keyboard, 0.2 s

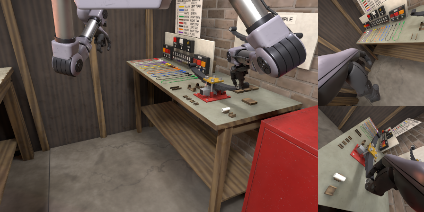R 388 343 995, 28 95 13, -24 -6 97, 5, tips 15 31 124, 21 58 126, 5 45 63, -12 43 55, -28 40 50. L -303 210 1193, 0 100 0, -20 0 -98, 38, tips 15 -10 115, 24 -82 117, 5 -43 74, -11 -40 66, -27 -38 59. Base. Camera 1353, 0 41 91, 100 1 0

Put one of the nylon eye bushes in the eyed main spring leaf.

R> d3 f1 w2 x5 L> x1
